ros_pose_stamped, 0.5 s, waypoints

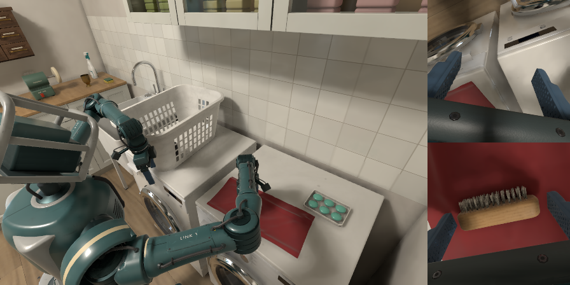R 554 -253 883, 2 -10 -99, -98 -20 0, 110. L 311 47 1045, 8 -5 -100, 58 81 0, 86. Camera 70 -585 1614, 55 59 -58, 69 -72 -7
right_pose: {position: {x: 0.5539, y: -0.2532, z: 0.8835}, orientation: {x: 0.775, y: -0.630, z: 0.041, w: 0.033}}
right_gripper: {position: 0.1100}
left_pose: {position: {x: 0.3113, y: 0.0468, z: 1.0448}, orientation: {x: 0.304, y: 0.951, z: -0.014, w: 0.047}}
left_gripper: {position: 0.0858}

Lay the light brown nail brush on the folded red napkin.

right_pose: {position: {x: 0.5529, y: -0.2505, z: 0.8741}, orientation: {x: 0.729, y: -0.589, z: 0.269, w: 0.222}}
left_pose: {position: {x: 0.3114, y: 0.0468, z: 1.0447}, orientation: {x: 0.304, y: 0.951, z: -0.014, w: 0.047}}
